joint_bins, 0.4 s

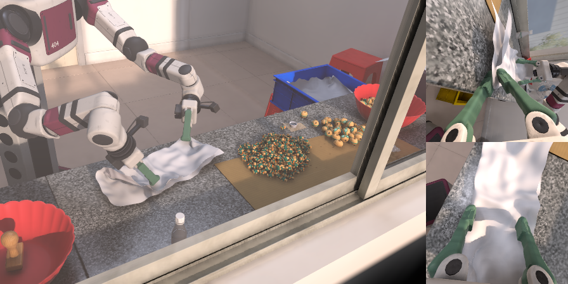R joints 35 46 80 75 -99 -42, 527 -355 783, 21 49 -84, 83 -55 -11, 79. L joints 62 -11 34 66 -58 17, 588 -161 768, 18 -92 -36, 7 -36 93, 1. Torso joints 595. Camera 845 -1125 1433, -15 82 -56, 97 23 8

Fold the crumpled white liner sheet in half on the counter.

106 128 155 114 152 122 200 139 130 107 139 133 116 2 128
